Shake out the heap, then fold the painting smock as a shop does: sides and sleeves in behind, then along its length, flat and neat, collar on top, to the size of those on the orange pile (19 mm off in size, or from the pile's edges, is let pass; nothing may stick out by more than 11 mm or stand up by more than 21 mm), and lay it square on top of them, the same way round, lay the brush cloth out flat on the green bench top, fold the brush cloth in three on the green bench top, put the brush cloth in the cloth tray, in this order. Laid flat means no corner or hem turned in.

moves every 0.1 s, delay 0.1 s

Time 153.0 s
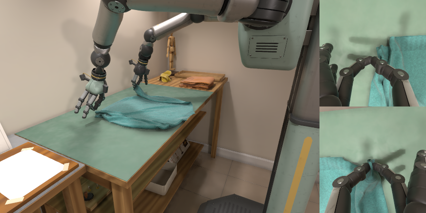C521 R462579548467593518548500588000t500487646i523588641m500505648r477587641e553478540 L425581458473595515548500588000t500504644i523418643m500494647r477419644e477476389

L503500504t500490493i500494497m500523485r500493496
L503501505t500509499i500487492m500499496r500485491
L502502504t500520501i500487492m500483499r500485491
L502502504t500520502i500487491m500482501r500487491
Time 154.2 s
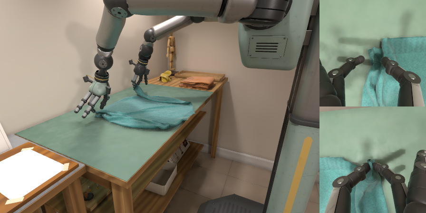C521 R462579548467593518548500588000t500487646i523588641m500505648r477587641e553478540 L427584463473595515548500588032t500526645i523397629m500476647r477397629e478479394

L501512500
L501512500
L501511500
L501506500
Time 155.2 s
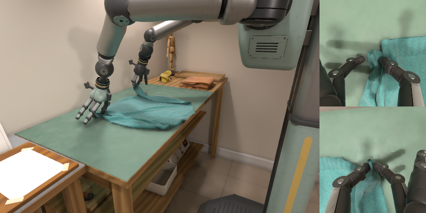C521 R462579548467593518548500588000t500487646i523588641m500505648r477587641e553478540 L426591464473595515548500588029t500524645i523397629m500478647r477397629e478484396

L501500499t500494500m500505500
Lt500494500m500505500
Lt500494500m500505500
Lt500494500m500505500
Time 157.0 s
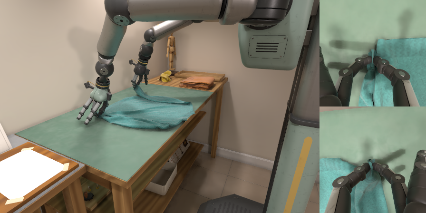C521 R462579548467593518548500588000t500487646i523588641m500505648r477587641e553478540 L427591464473595515548500588000t500509646i523404635m500492648r477404635e478484396

Li500506504
Li500504503
Li500503502r500504502
Li500504502r500504502
Li500502501r500504502
L501499498i500502501r500505503
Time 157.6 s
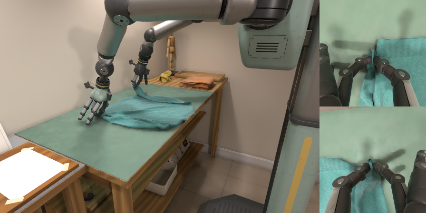C521 R462579548467593518548500588000t500487646i523588641m500505648r477587641e553478540 L427591464473595515548500588000t500509646i523413641m500492648r477414641e478484396

L500493495i500504502r500505503
L499487491
L499482490r500502501
L500481490i500503502
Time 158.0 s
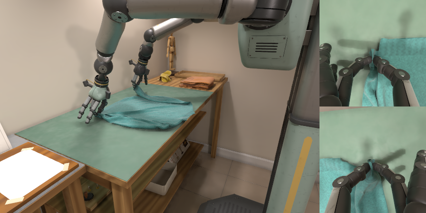C521 R462579548467593518548500588000t500487646i523588641m500505648r477587641e553478540 L426589462473595515548500588000t500509646i523416642m500492648r477418644e478482394

L500482491i500503501
L500484493r500501500
L500490496
Li500503501r500501500
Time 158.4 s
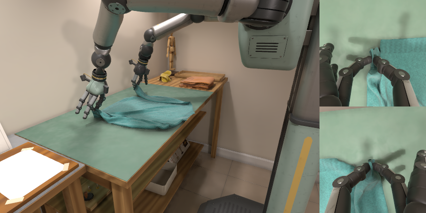C521 R462579548467593518548500588000t500487646i523588641m500505648r477587641e553478540 L426581458473595515548500588000t500509646i523420644m500492648r477420644e477477389

Lr500502501
Lr500502501
hold
R503498501 L502497498
R510491506499503499500 L501490494499497499500
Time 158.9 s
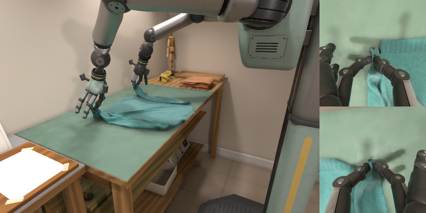C521 R462579548467593518548500588000t500487646i523588641m500505648r477587641e553478540 L425581458473595515548500588000t500509646i523422645m500492648r477422645e477476389

R517484512498506498500 L499482489499494498500
R520481515498507497500 L499479486499493497500
R521481516498507497500 L500479485499493496500
R520482515498506497500 L500480486498493497500
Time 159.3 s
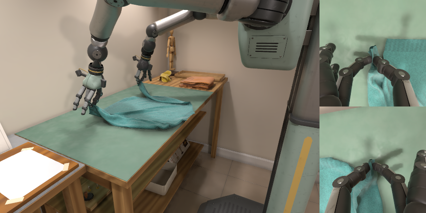C521 R469573554472594519555500583000t500487646i523588641m500505648r477587641e557474544 L425573453475596511540500591000t500509646i523422645m500492648r477422645e477473386

R519483515498506497500 L499481487498493497500
R519483515498507497500 L499481488499494497500
R520484516498507497500 L499481486499493497500
R521493517498507498500 L498491482499493497500
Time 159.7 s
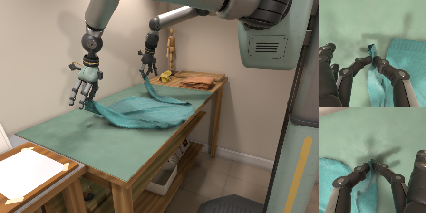C521 R477565561478596518564500577000t500487646i523588641m500505648r477587641e563469549 L424565447478597507531500595000t500509646i523422645m500492648r477422645e478469384

R521502519499507499500 L497502479499493498500
R522507522499508499500 L496507478499493499500
R521508522499508499500 L495507478500493499500
R520508521500507499500 L495507477500493499500
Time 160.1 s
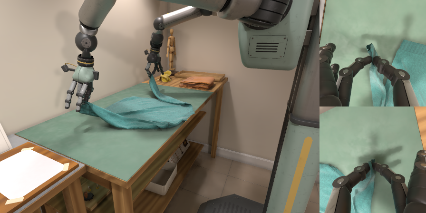C521 R486567570482597518572501569000t500487646i523588641m500505648r477587641e569469554 L422566438481598504520500598000t500509646i523422645m500492648r477422645e478468380

R520507519500507499500 L496507477500492499500
R520507520499507499500 L496508477500492499500
R519509520499507499500 L495509479499493499500
R513515517500506499500 L494515485499494500500
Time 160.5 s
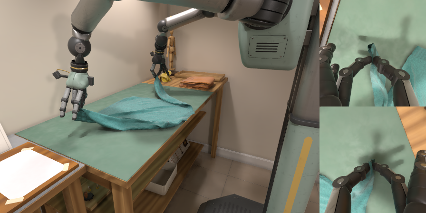C521 R494570577485597519578500562000t500487646i523588641m500505648r477587641e574471558 L420569429482598502510500599000t500509646i523422645m500492648r477422645e478471375

R505522512500504500500 L493521492500496500500
R502525510500504500500 L492525494500497500500
R502526510500504500500 L493526493500496500500
R502526510500504501500 L494526493500496501500
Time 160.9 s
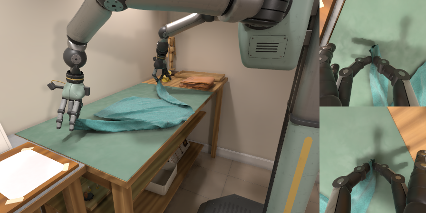C521 R497580585487597520583500555000t500487646i523588641m500505648r477587641e574477558 L416580424483598500502500600000t500509646i523422645m500492648r477422645e477476376

R502524508500503501500 L494524493500497501500
R502514505501502500500 L497514496
R501503501 L500503499500499500500
R501499499
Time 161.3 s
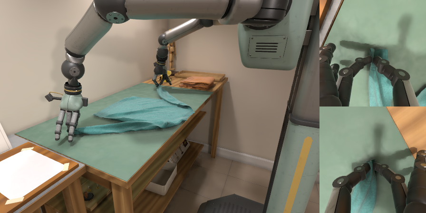C521 R497589588488597521585499552000t500487646i523588641m500505648r477587641e571484557 L414588422482598499498501600000t500509646i523422645m500492648r477422645e477483378

L502499499
hold
hold
R503504496 L501504499
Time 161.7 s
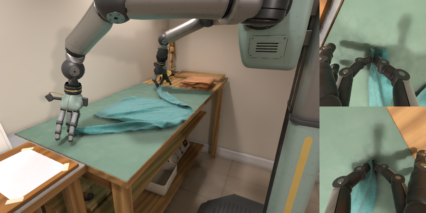C521 R497589588488597521585499552000t500487646i523588641m500505648r477587641e571484557 L414588422483598499498501600000t500509646i523422645m500492648r477422645e477483379

R505508494 L502508499
R504506496
L501500500
R502499499
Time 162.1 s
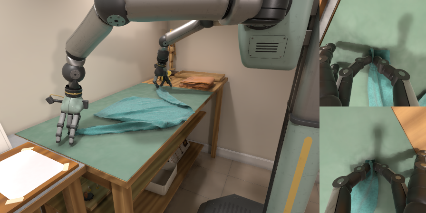C521 R498591586488597521585499552000t500487646i523588641m500505648r477587641e572485557 L414591422483598499498501600000t500509646i523422645m500492648r477422645e477484379

hold
Rr500502499 Lt500468479m500543467
Rt500508495i500504497m500487492r500504497 Lt500480487i500493497m500530479r500494497
Rt500493499i500508494m500509498r500511492 Lt500504496i500486492m500502494r500486492
Rt500482499i500513490m500524499r500509493 Lt500521499i500479487m500480499r500477485
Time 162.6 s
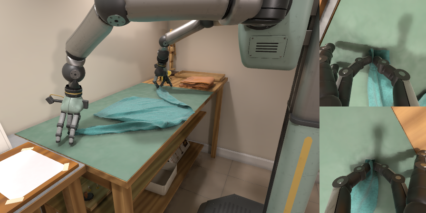C521 R498591586488597521585499552001t500487645i523589640m500505647r477589640e572485557 L414591422483598499498501600000t500509646i523419644m500492647r477419644e477484379

Rt500480500i500513490m500527500r500508494 Lt500525500m500476500
Rm500520500r500507494 Lt500523501i500489492m500476502r500488491
Rt500492500i500504496m500509500r500506495 Lt500511500i500494495m500489501
Rt500497500i500503497m500502500
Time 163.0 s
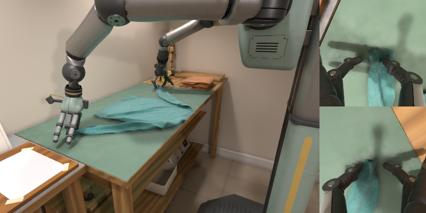C521 R498591586488597521585499552041t500470645i523600632m500528647r477599632e572485557 L414591422483598499498501600039t500529645i523401632m500472646r477399631e477484379

Ri500503497
Lm500501500
Li500499499
hold
Ri500504496
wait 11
R503486497 L504487499
R504474494 L506474498
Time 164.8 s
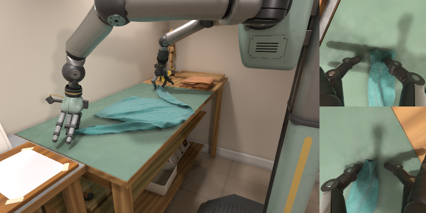C521 R498591586488597521585499552046t500468645i523600631m500531647r477602629e572485557 L414591422483598499498501600045t500533645i523397629m500469647r477397629e477484379

R504468493 L507468499
R504470492499501500500 L510470501501499500500
R503474491498507501500 L518473505501493499500
R501477489497513502500 L527476509501487498500
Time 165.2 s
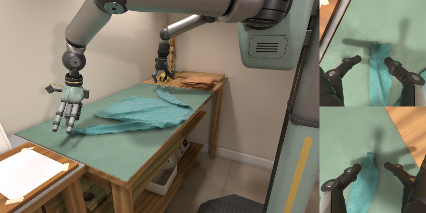C521 R500579583488597521586500551046t500468645i523600631m500531647r477602629e576477560 L417579422482598500497500600045t500533645i523397629m500469647r477397629e477477374

R501477487497515502500 L532477511501484497500e501487500
R501476486496516502500 L533476510500484497500
R500476486496516502500 L532476509500484498500
R501478486496516501500 L531478508501484498500e502488502
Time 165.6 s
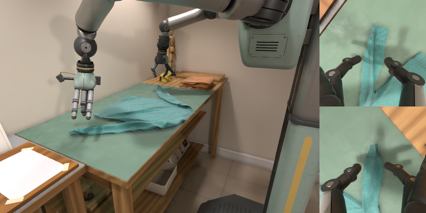C521 R500569578489598519595505531046t500468645i523600631m500531647r477602629e577472560 L429568426486599497475499597045t500533645i523397629m500469647r477397629e478471371

R500477486497516502500 L530478510501484497500e503483505
R500477487497515502500 L530479510501484497500e503481508
R500477488496515502500e495486494 L531478511501484497500e504478509
R499477487496516502500e494482493 L532477511501484497500e505476509
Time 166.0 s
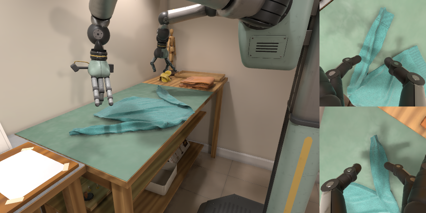C521 R499559572490598516599509508046t500468645i523600631m500531647r477602629e578469560 L443559430489599496452499588045t500533645i523397629m500469647r477397629e480464370

R499476486497516502500e494482492 L531477510501484497500e505478509
R500477486497515502500e495483492 L531477510501484497500e506479508
R499477486496515502500e496483492 L531477510501484497500
R500479488496515502500e496485492 L529477509501485497500e506484506
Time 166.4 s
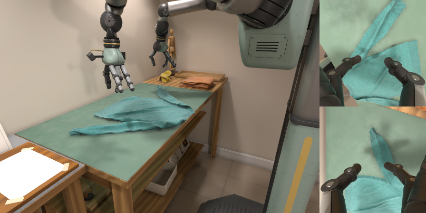C521 R499549566490599514598512483046t500468645i523600631m500531647r477602629e577461557 L456549435494600495432499573045t500533645i523397629m500469647r477397629e483453372

R500487493498509501500 L518486505500490498500
L507495501
hold
R501500499
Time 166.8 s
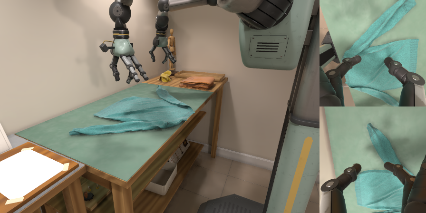C521 R499544563490599512594513469046t500468645i523600631m500531647r477602629e577456556 L464543438497600495422501562045t500533645i523397629m500469647r477397629e485449373

hold
R500500498500499500500t500502500i500503498m500498500 L504500501t500498500m500502500
R494505493502493500500t500503499m500496499 L514505510501499500500m500503500
R488512488503487500500t500508498i500500499m500489497r500498502 L525510520t500493499i500503503m500511498r500502502
